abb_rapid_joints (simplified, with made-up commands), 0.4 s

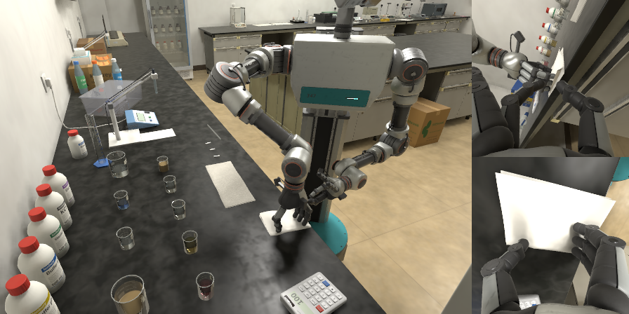R joints 93 22 -124 101 86 -57 -55, 569 -118 18, 0 0 -100, -70 71 0, 72, tips 0 -46 145, 23 44 146, 0 44 146, -23 44 146. L joints -15 11 -45 108 3 0 11, 434 -49 30, 70 -72 0, -21 -20 -96, 19, tips 0 19 145, 23 -103 129, 0 -17 147, -23 -103 129. Torso joints 695. Base. Camera 1310 -126 706, -84 -20 -51, -22 97 -1
T_ROB_R: MoveAbsJ [92.6,21.5,-124.0,100.8,86.0,-56.9,-55.0], v10, fine, tool0;
T_ROB_R: g_MoveTo 72.1;
T_ROB_R: Set_thumb [0.0,-46.0,144.9];
T_ROB_R: Set_index [23.0,44.0,146.3];
T_ROB_R: Set_middle [0.0,43.9,146.4];
T_ROB_R: Set_ring [-23.0,44.2,146.0];
T_ROB_L: MoveAbsJ [-14.9,10.9,-44.7,107.7,3.0,0.5,11.0], v10, fine, tool0;
T_ROB_L: g_MoveTo 18.8;
T_ROB_L: Set_thumb [0.0,19.2,145.0];
T_ROB_L: Set_index [23.0,-103.0,128.9];
T_ROB_L: Set_middle [0.0,-17.3,146.6];
T_ROB_L: Set_ring [-23.0,-102.7,129.1];
Set_torso [695.1];
Set_base [0.0,0.0,0.0];

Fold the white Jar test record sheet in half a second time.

T_ROB_R: MoveAbsJ [94.0,22.1,-123.4,102.3,86.7,-58.1,-54.6], v40, fine, tool0;
T_ROB_R: g_MoveTo 73.8;
T_ROB_R: Set_thumb [0.0,-47.0,144.8];
T_ROB_R: Set_index [23.0,44.2,146.5];
T_ROB_R: Set_middle [0.0,44.4,146.6];
T_ROB_R: Set_ring [-23.0,45.2,147.0];
T_ROB_L: MoveAbsJ [-14.9,10.9,-44.7,107.8,3.0,0.4,11.0], v10, fine, tool0;
T_ROB_L: g_MoveTo 18.5;
T_ROB_L: Set_thumb [0.0,18.7,144.9];
T_ROB_L: Set_index [23.0,-103.0,129.1];
T_ROB_L: Set_middle [0.0,-17.2,146.7];
T_ROB_L: Set_ring [-23.0,-102.0,129.3];
Set_base [-0.1,-0.1,0.0];
